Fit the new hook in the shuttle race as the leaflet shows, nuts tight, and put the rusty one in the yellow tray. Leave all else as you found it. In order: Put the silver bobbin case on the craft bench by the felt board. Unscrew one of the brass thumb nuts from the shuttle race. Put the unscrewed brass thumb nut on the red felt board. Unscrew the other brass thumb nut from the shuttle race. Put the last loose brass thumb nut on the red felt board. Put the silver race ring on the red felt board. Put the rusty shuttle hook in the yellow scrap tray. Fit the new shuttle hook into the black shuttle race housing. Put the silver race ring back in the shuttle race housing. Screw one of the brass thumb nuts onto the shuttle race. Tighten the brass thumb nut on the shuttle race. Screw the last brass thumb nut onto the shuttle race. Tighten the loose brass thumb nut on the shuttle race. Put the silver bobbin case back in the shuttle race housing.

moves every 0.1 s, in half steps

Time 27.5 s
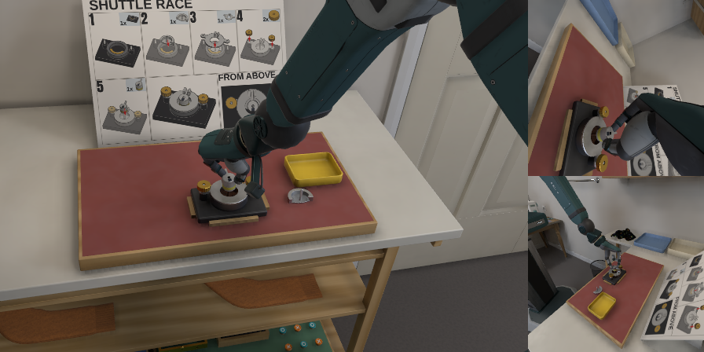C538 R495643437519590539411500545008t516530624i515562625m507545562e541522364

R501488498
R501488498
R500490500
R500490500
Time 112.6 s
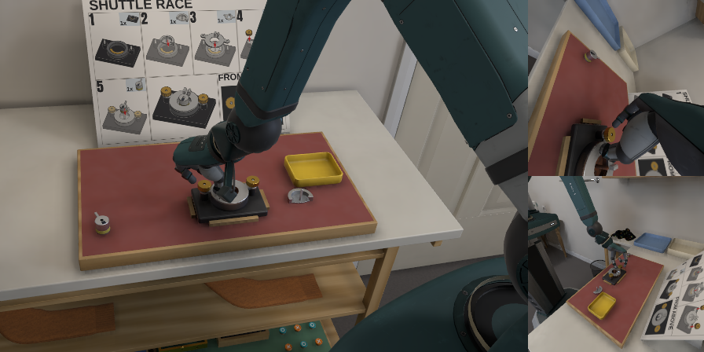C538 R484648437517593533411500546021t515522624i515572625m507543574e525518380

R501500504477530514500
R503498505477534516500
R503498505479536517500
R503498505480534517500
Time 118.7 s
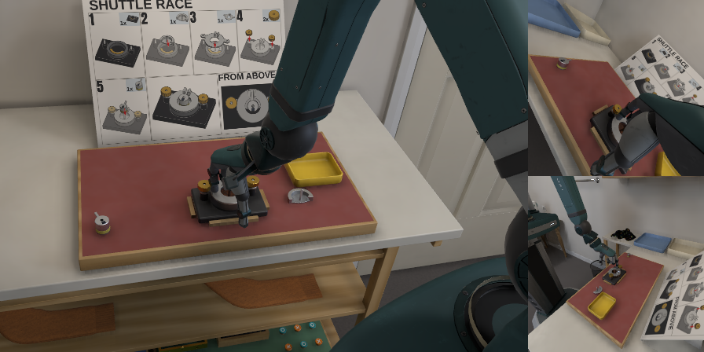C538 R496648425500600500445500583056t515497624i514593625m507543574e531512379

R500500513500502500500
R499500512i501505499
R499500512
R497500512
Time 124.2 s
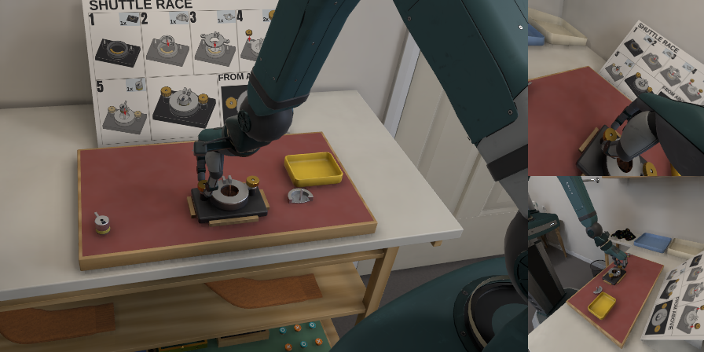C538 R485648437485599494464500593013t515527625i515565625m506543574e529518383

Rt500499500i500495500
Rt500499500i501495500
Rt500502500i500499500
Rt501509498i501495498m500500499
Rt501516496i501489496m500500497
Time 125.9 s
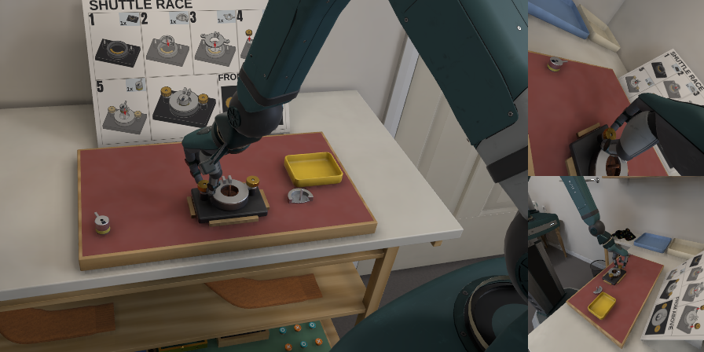C538 R485648437507600507432500574011t516528624i516562625m507545564e527518381

R497500497514474487500t499511497i501492497
R497500497514474487500t499512497i501490497m500500499
R499502498514476487500t498508498i501494498
R499502496516474488500i501494499
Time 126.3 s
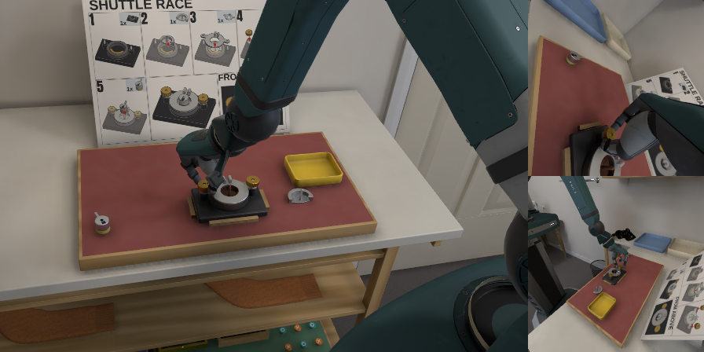C538 R485648437514597520419500558010t516528624i515562625m507545563e526518381

R499500496518474489500
R499500496517476490500t498510498i501491498
R499500498515482492500t498507498i501493498
R501500498510488495500m500500501
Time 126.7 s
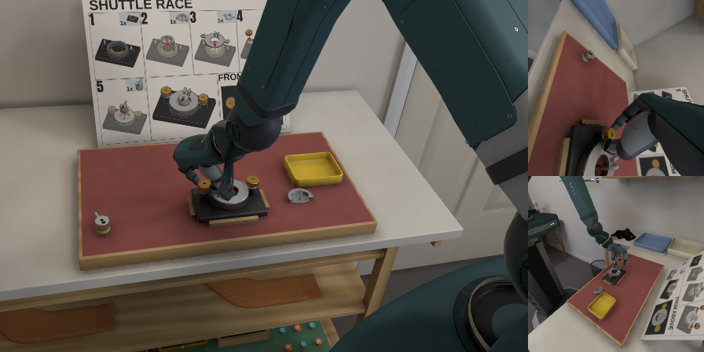C538 R484648437516593532411500546010t516529624i515563625m507545562e525518380

R501500498505494497500
R500498500
R500496500
R500494500
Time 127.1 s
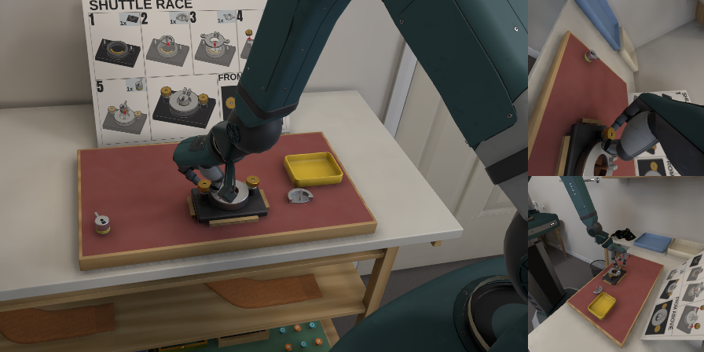C538 R485648437517592535410500544010t516529624i515563625m507545563e525518380

R500494500i501492498
Rt499509498i502490497
Rt499511497i502489496
Rt499512497i502487496
R500496500t499514496i502486495m500500499
Rt499515496i502485495
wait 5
R500498500
R500500500
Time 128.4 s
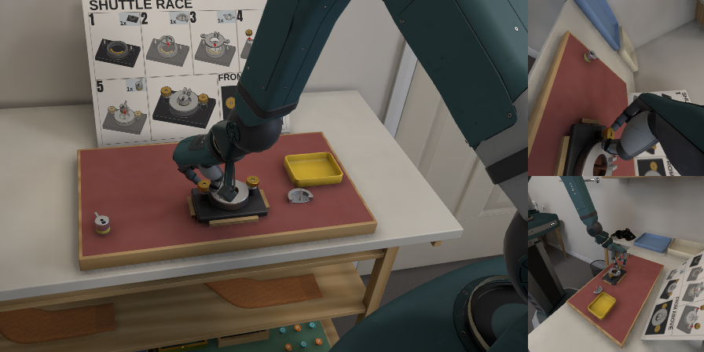C538 R484648437517592535410500544009t516529624i516562625m507545562e525517380

R500502500
hold
R500502500
hold
Rt499513496i502487496
Rt499515496i502486496
Rt500512497i502489497
Rt500504499i501496499
Rt500499500i500501500
Rt500497500i500503500
Rt500495500i500505500
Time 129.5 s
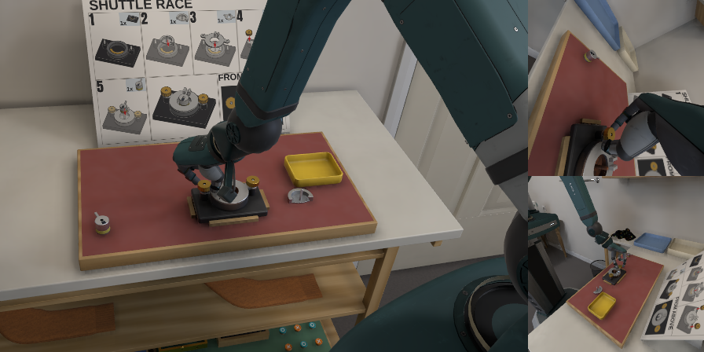C538 R484648437517592535410500544011t516528624i516563625m507545562e525518380

Rt500493500i500508500m500499505
Rt500495500m500498507
Rt500498500m500498508
Rm499500506
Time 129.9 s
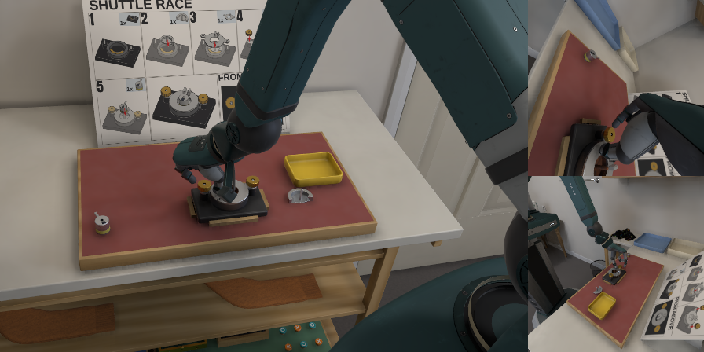C538 R484648437517592535410500544021t515522624i515571625m507543569e525518380

Rm499501505
R502500501498502499500
R501498502491510504500
R501498504483522510500
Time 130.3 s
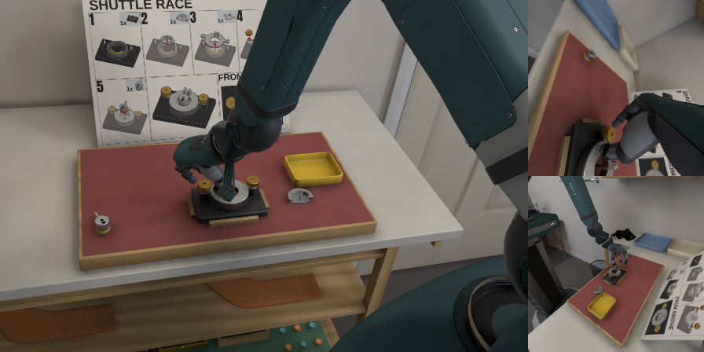C538 R485648437517593532411500546021t515522624i516572625m506543573e525518380

R501498504477534516500m500500501
R502498507474542519500
R504498507472546523500
R505498506474548524500
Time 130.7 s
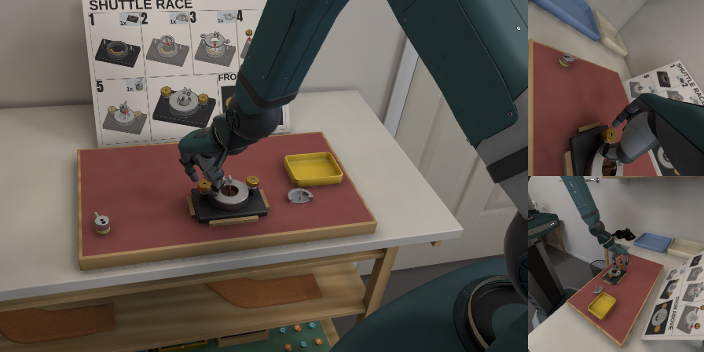C538 R485648437512598514424500565021t515522624i516572625m506543574e527517381

R505500504478546525500
R505500504482546526500
R505500504483546529500
R507500504485546531500
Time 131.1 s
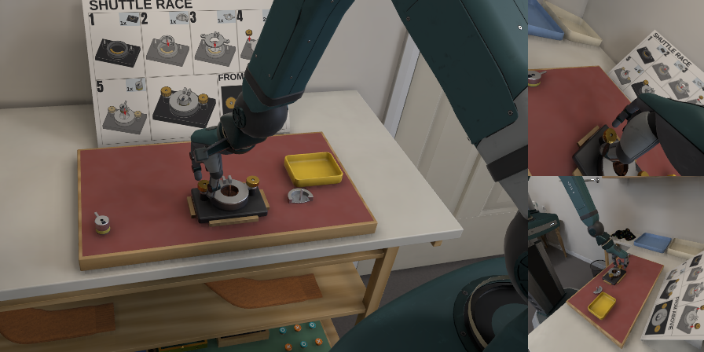C538 R485648437492600496454500589021t515522624i516572625m506543574e528518382

R508502502489546532500
R508502500490546535500
R506502500492540533500
R507502498495530526500
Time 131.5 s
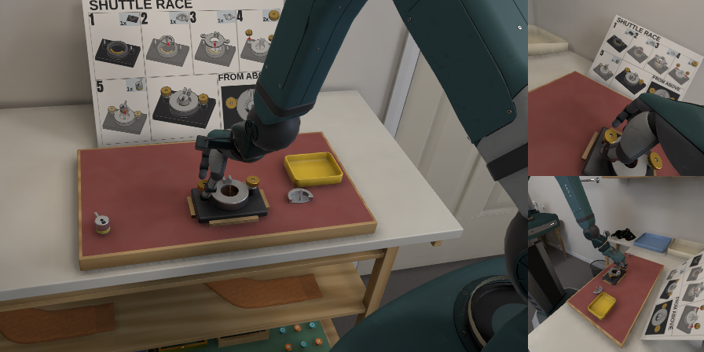C538 R485648437468594495483500599021t515522624i516572625m506543574e529518384

R504502499497516516500
R502500501500506506500
hold
hold
Rt500505500i500495500
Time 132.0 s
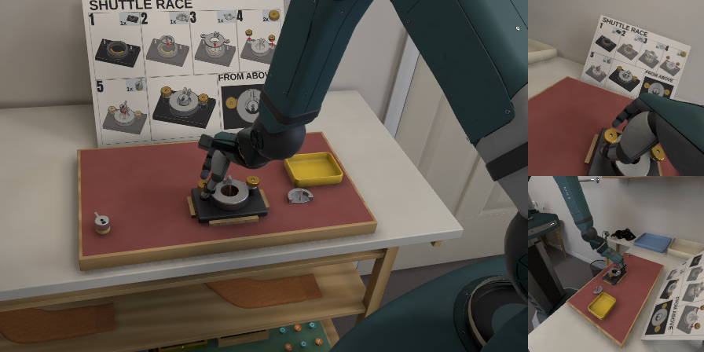C538 R485648437461592497491500600021t515522624i516572625m506543574e529519384

hold
Rt500505500i500495500
Rt500504500i500495500
Rt500499500i500495500
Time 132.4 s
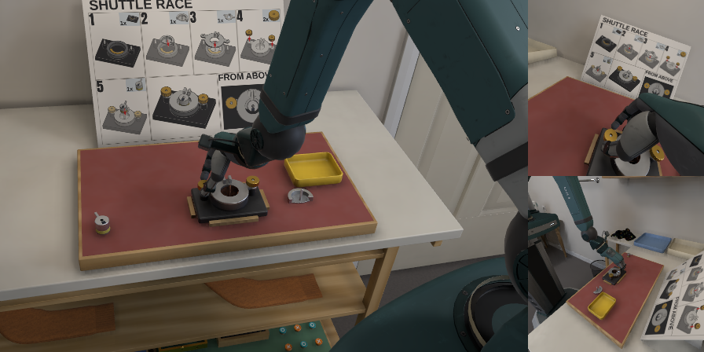C538 R485648437461592497491500600014t515526625i516567626m506543574e529519384

Ri500495500
Ri500494500
Ri500494500
Ri500494500
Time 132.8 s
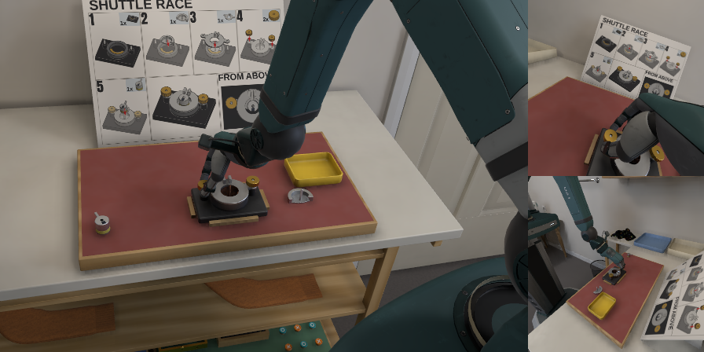C538 R485648437461592497491499600013t515525625i516562626m506543574e529519384

Rt501512497i502489496m500500499
Rt502524493i504478490m500500497
Rt503533488i506470484
Rm500500497
R500500500500494494500t503532488i506470485m500500497
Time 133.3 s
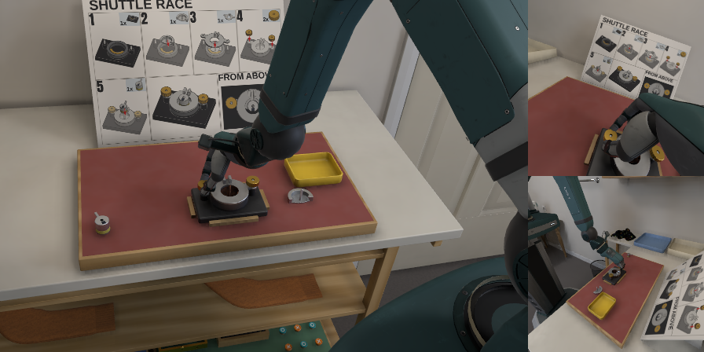C538 R485648438461592497491499600009t515527624i516559625m506544572e529519384

R498498499502486486500m500500497
R496498499504478480500m500500497
R496498499505472476500
R496498499505470476500m500500497
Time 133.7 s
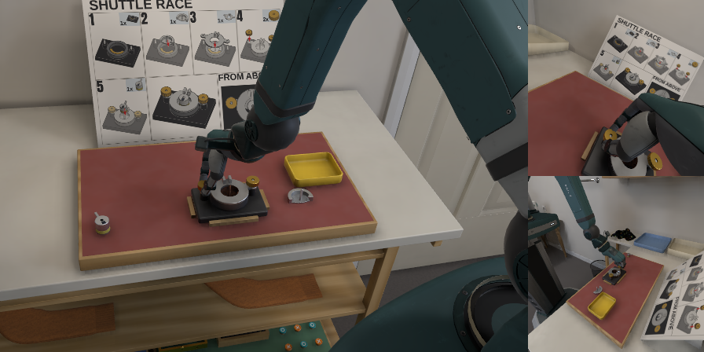C538 R485648438473596494477499597009t516528624i516559625m506544568e529518383

R496500499507470477500
R496500499508472479500
R496500499508470479500m500500497
R497500497508470479500
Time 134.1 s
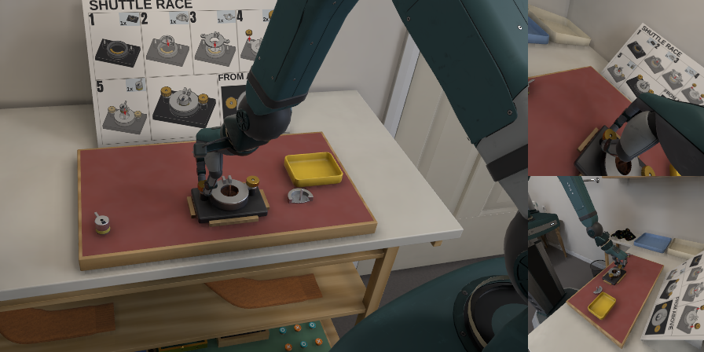C538 R485648438487599495460499592009t516528624i516559625m506544566e528518383

R497500497509470482500
R497500497511472482500m500501498
R497500495511470482500
R497500495513470483500
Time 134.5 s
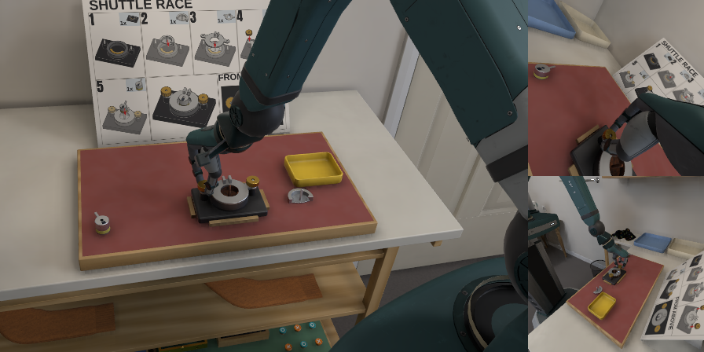C538 R484648437501600501442500581009t517528624i516559625m506545563e527518382

R499500496513470485500
R499500496515472486500
R499502496515472486500
R499502496517470486500
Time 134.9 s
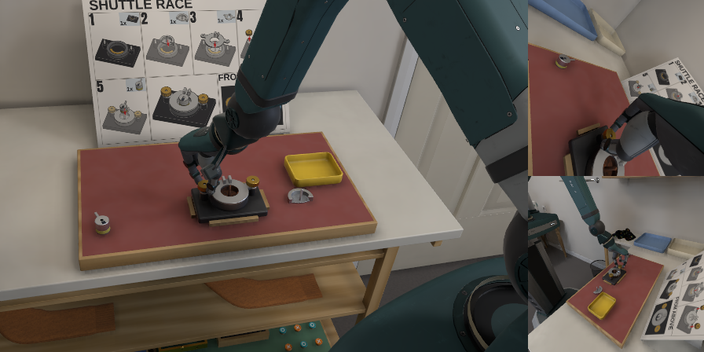C538 R484648437511598514425500566009t517528624i516559625m506545563e526517381

R501502496519470485500
R502502494520470487500
R502502494520472487500
R501502496518476489500t500531488i506470485
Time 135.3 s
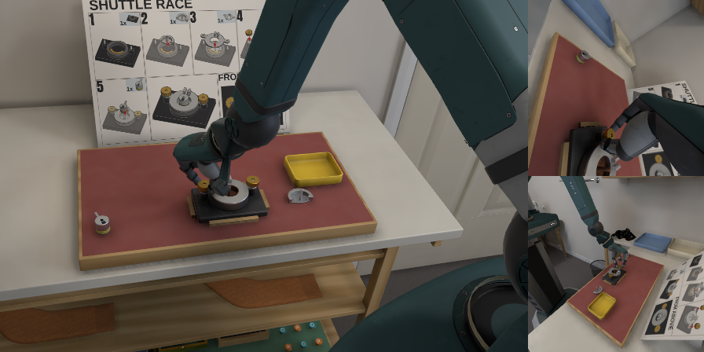C538 R484648437516594530413499549009t517528624i516560625m506545563e525518380

R501502496515480492500
R503502497510488495500
hold
hold
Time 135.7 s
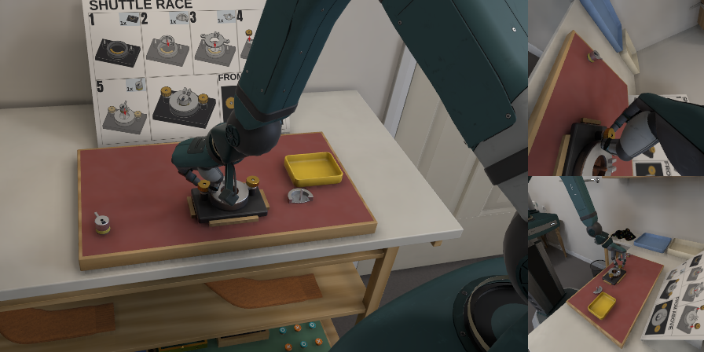C538 R484648437517591538408500540009t517529624i516560626m506545563e525518380

Rt499523492i504476490
Rt499508498i501491497
Rt500499500i499501500
Rt501497500i497503500
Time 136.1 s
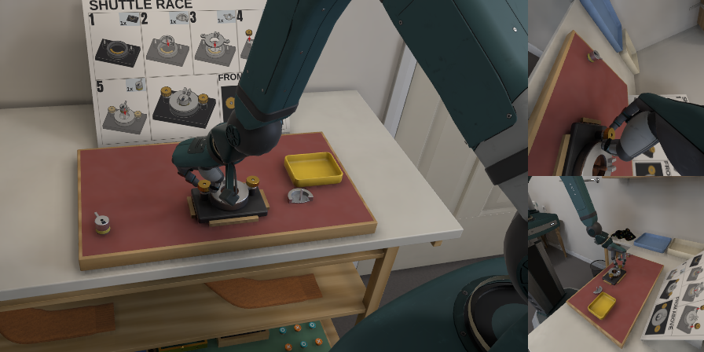C538 R484648437517591538408500540010t516528624i516562626m506545563e525518380

Rt501495500i499504500
Rt500491500i499510499m500499505
Rt499492500i499511499m500499504
Rt498493500i499506499m500499508
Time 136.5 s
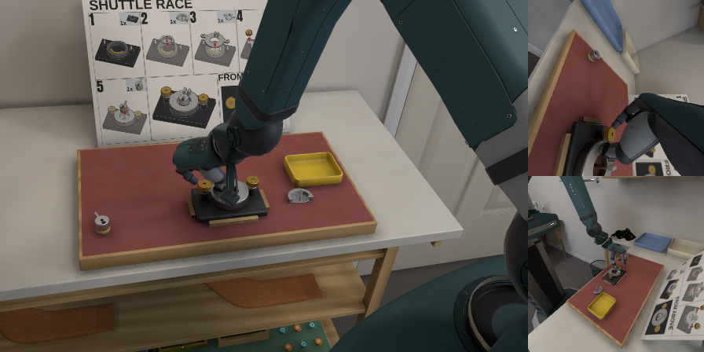C538 R485648437517591538408500540022t517521624i515571625m506544566e525518380

Rt499499500i500501500m500500506
Rt499503500m500500506
Rm500499503
Rm500500502
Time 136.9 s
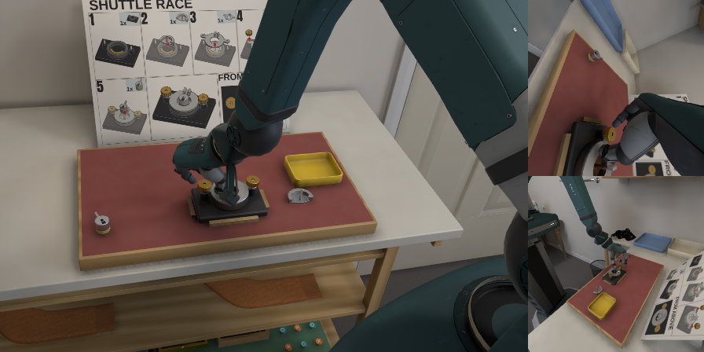C538 R485648437517591538408500540022t515521624i515572625m506543573e525518380

R499500502499502502500m500500502
R499498502490512505500
R501498504481524509500
R502498507475534516500
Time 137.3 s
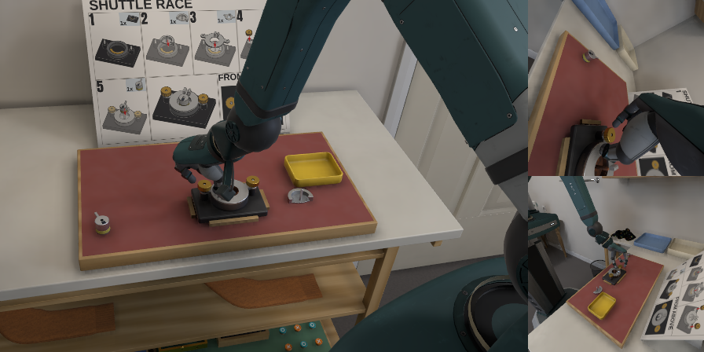C538 R484648437516594531412500548021t515522624i515572625m506543574e525518380

R502498507471544521500
R502498507471548523500
R505498506474548524500
R505498506478548525500
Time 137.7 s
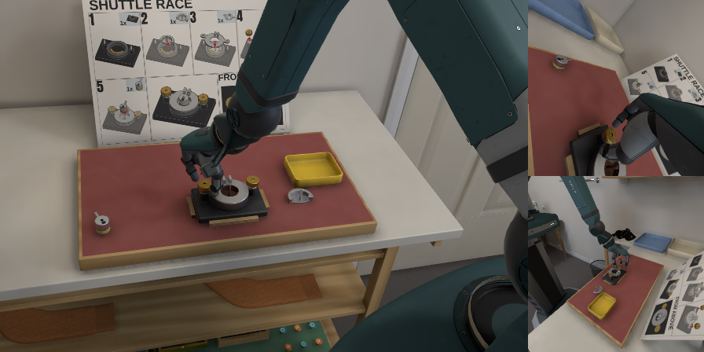C538 R485648437507599507432500573021t515522624i515572625m506543574e527518381

R505498504480548527500
R507500504481548528500
R507502504485548531500
R508502502488548534500
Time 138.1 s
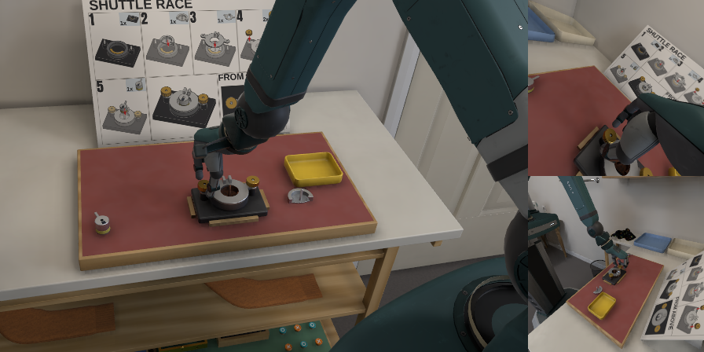C538 R485648437490599495456500590021t515522624i515572625m506543574e528518382

R508502500489546536500
R509502498492540533500
R507502498494532527500
R504500501497518516500
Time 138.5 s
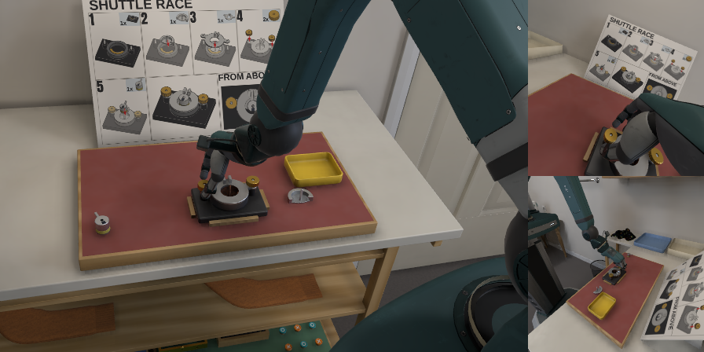C538 R485648437463593496488500599021t515522624i515572625m506543574e529519384

R502500501
hold
R500500500500500500500
Rt500504500i500495500
hold
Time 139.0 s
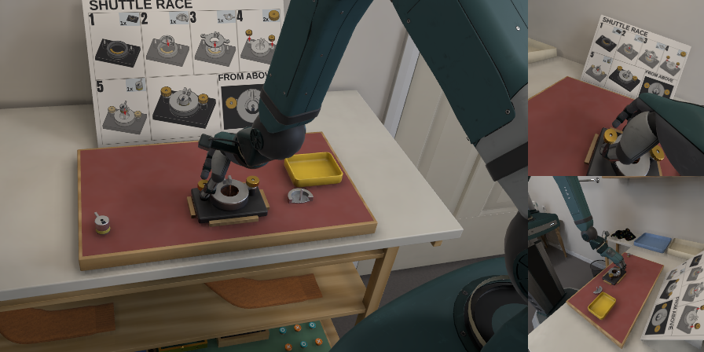C538 R485648437461592497491500600021t515522624i515572625m506543574e529519384

Rt500504500i500495500
Rt500504500i500495500
Rt500504500i500495500
Rt500501500i500495500
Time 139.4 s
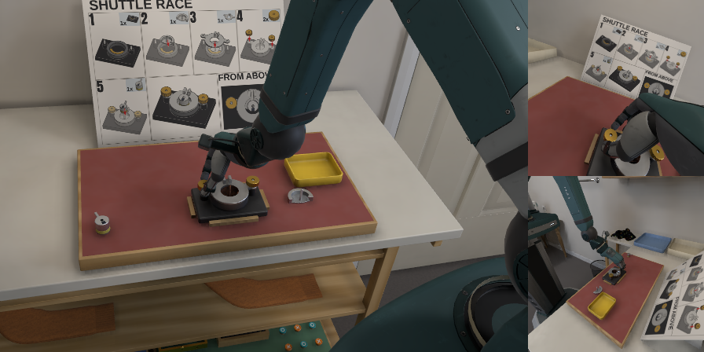C538 R485648437461592497491500600013t515526624i515565626m506543574e529519384

Rt500499500i500495500
Ri501495500
Rt500506499i500495499
R500500500500494494500t502518495i503484494m500500497
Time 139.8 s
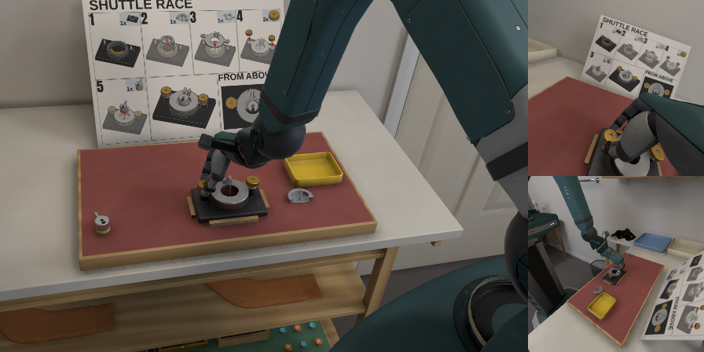C538 R485648437461592497491500600012t515526624i516561626m506543574e529519384

R498500499502486486500t503529490i505473488
R496498501504478480500t503532488i506470485m500500497
R496498501505472476500t503532488i506470485m500500497
R496498501507472477500m500500497
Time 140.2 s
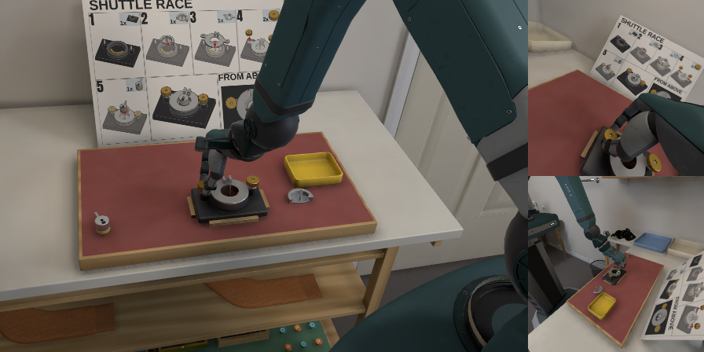C538 R485648438476597494475500597009t516528624i516559625m506544570e529518383

R494498498507470477500m500500497
R494498498506470479500t502532487m500500497
R494500498508470479500
R496500499509472482500m500500497
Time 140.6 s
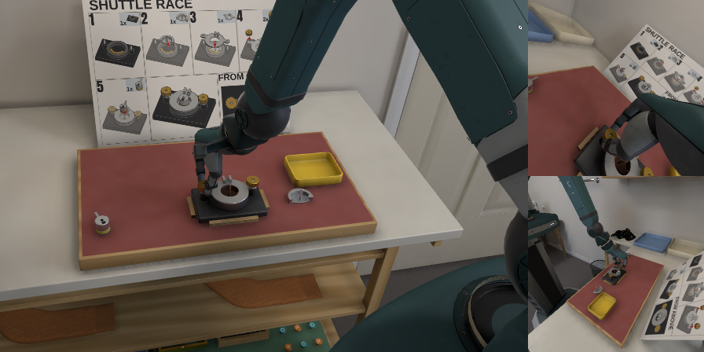C538 R485648437491600496455500589009t516528624i516560625m507544567e528518382

R496500499509472482500
R497500497511470482500m500500497
R497500497511470482500
R497500497513472485500
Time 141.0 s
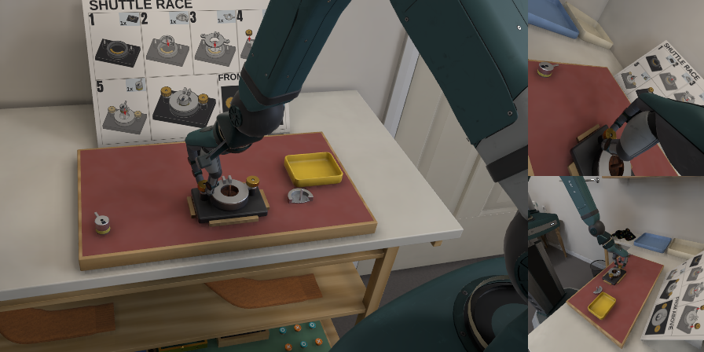C538 R485648437504600503437500578008t516529624i516560625m507544564e527518382

R497500497513472485500m500501498
R497500497515470486500
R499500498515470484500
R499500496517470486500
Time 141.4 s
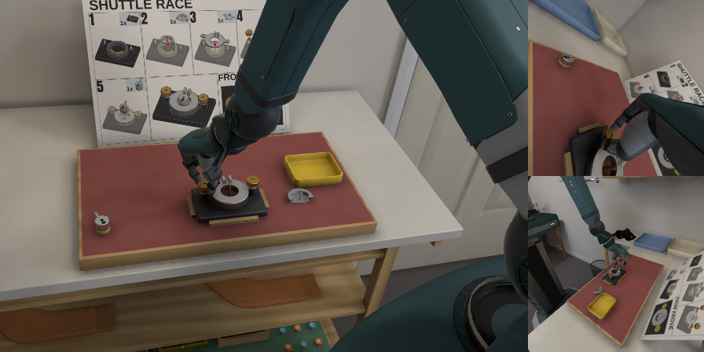C538 R484648437513598515423500563009t516529624i516560625m507545563e526517381

R499500496518470487500
R499500496520472487500
R501502496520472487500
R501502496518476489500
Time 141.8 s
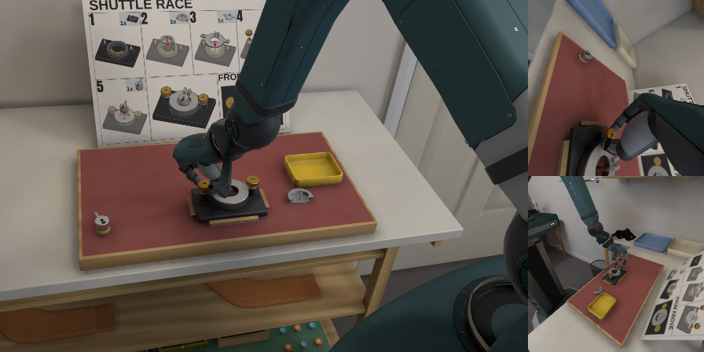C538 R484648437516593532411500546009t517529624i516560625m507545563e525518380

R501502496515480492500
R501500498509490496500
R502500499504496499500
R502500501t500531487
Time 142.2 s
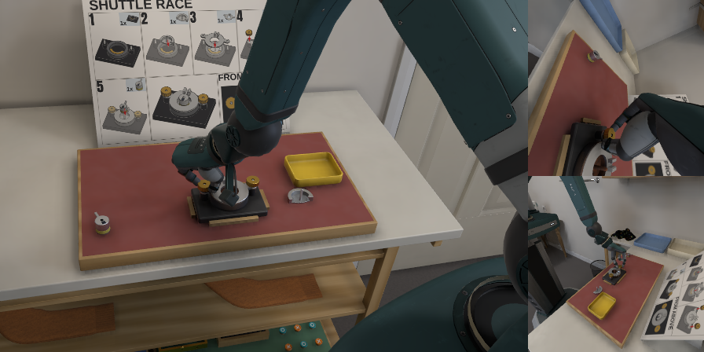C538 R484648437517591538408500540009t517529624i516560625m507545563e525518380

hold
Rt500524492i505476490
Rt500508498i501492498
Rt500499500i500501500
Rt500497500i500503500
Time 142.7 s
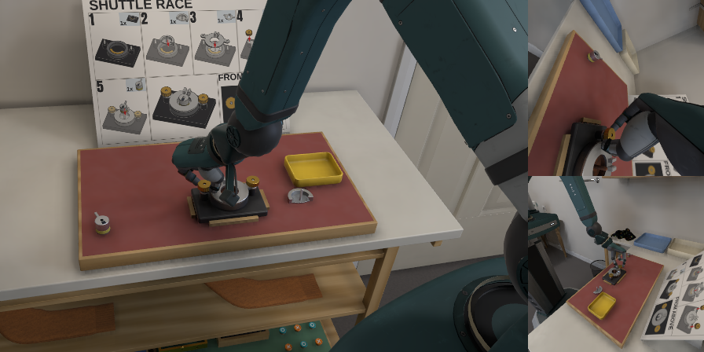C538 R484648437517591538408500540011t516528624i515562626m507545563e525518380

Rt500495500i500504500
Rt499492500i500510500m500499505
Rt499494500i500509499m500499504
Rt499498500i500506499m500499508
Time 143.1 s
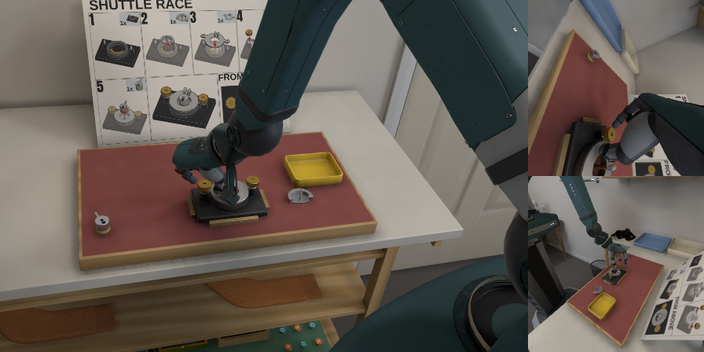C538 R484648437517591538409500540022t516521624i515571625m507544566e525518380

Ri500501500m500500506
Rm500500506
R500500500498502499500m500500504
R499500502490512505500
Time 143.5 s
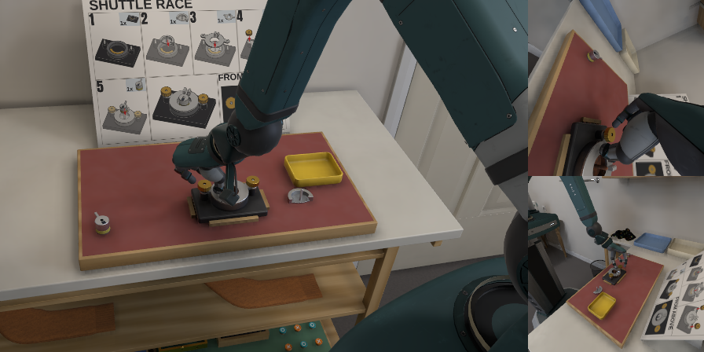C538 R484648437517591537409500541021t515522624i515572626m507543573e525518380

R501498504481524509500
R503498505475534516500
R502498507471542521500
R504498507471548523500
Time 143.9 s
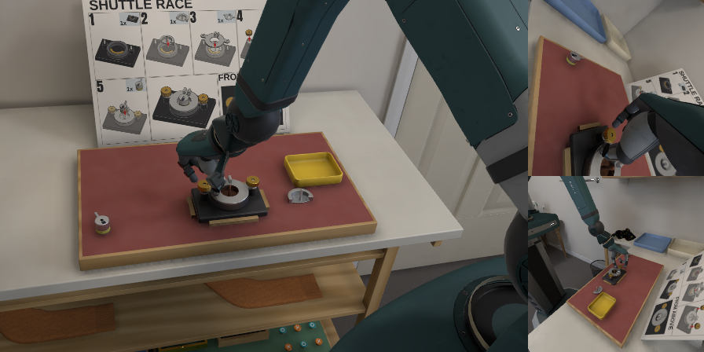C538 R484648437512598516423499563021t515522624i515572626m507543574e526518381

R504498507472548523500
R505498506478548527500
R505498504480548527500
R507500504483548529500
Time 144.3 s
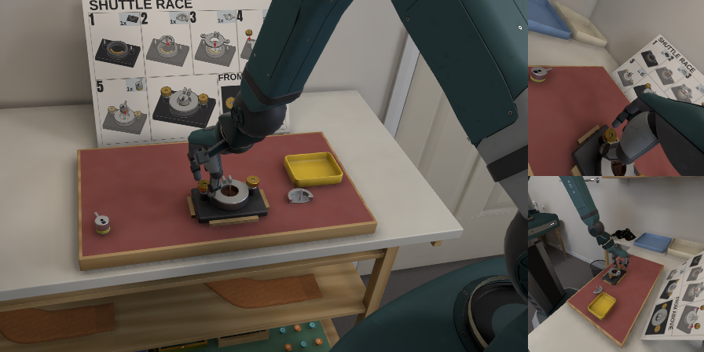C538 R485648437496600498449500586021t515522624i515572626m507543574e528517382

R507500504485548531500
R508502502486548533500
R508502500488546534500
R508502500492540533500
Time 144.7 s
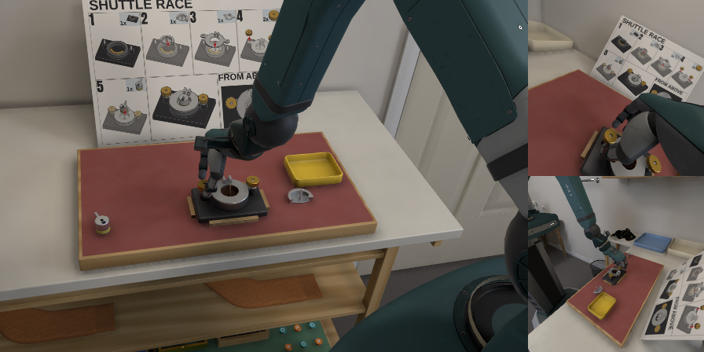C538 R485648437471596494480500598021t515522624i515572626m507543574e529518383

R507502498496532528500
R504502499497518516500
R502500501500506506500
hold
